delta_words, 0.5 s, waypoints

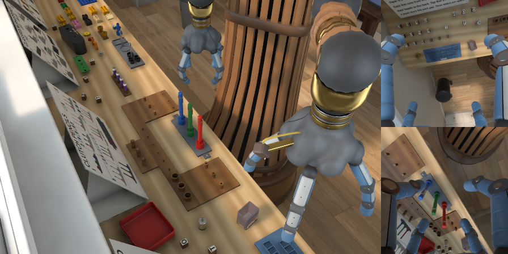R 21 782 1025, 0 100 -1, 68 0 -73, 109, tips 0 -64 179, 64 0 179, 0 64 179, -64 0 179. L 204 580 405, 0 100 0, -89 0 45, 195, tips 0 110 179, 110 0 179, 0 -110 179, -110 0 179. Camera 1020, -1 72 70, 100 2 0

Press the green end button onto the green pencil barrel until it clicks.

R right 10 up 5 away 17 cw 14 open 2t500499500i501500500m500501500r499500500 L right 0 tipaway 0
